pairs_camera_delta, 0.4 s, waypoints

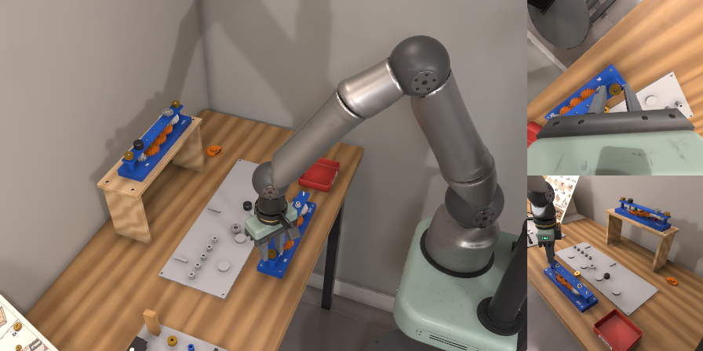R 18 174 1230, 1 74 68, -82 40 -42, 31. Camera 1025, -2 -74 -67

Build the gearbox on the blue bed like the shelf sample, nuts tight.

position x=+0 y=+0 z=+0 rotation rx=+0.0 ry=-1.7 rz=-1.5
